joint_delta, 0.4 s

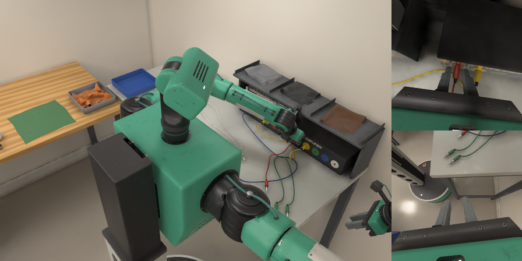R joints 84 86 -91 111 123 -76 -80, 444 -392 984, -10 59 -80, 99 15 -1, 26. L joints 82 18 -99 87 48 -69 80, 717 22 893, 56 -1 -83, -1 -100 0, 25. Torso joints 642. Base. Camera -343 -571 1891, 49 59 -64, 77 -64 0

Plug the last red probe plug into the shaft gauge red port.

R500499500499500500500500 L502501502504502496500501 B500500500
